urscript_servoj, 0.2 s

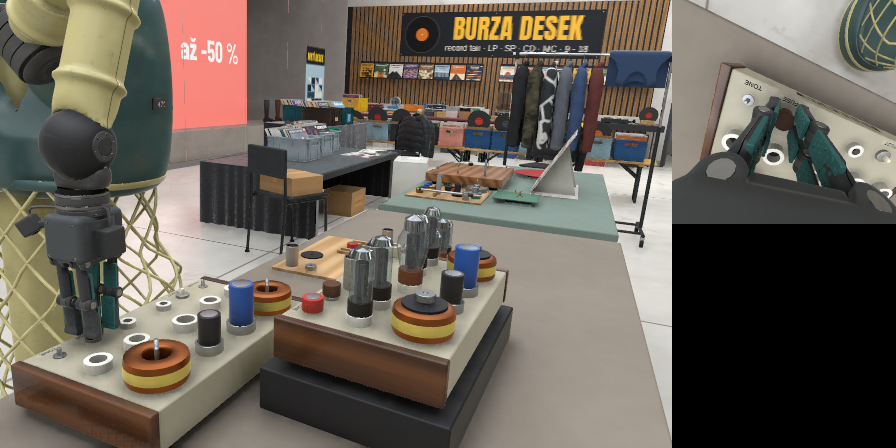R joints 132 18 -37 121 59 -20 87, 467 -583 98, 0 0 -100, 4 100 0, 22. Torso joints 722. Base. Camera 941 -1129 409, -25 94 -25, 96 27 4
servoj([2.3054, 0.3110, -0.6525, 2.1187, 1.0296, -0.3420, 1.5178])
rq_move(206)
set_torso([0.722])
set_base([0.000, 0.000, 0.0000])

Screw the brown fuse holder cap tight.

servoj([2.3048, 0.3088, -0.6523, 2.1166, 1.0259, -0.3447, 1.5155])
rq_move(171)
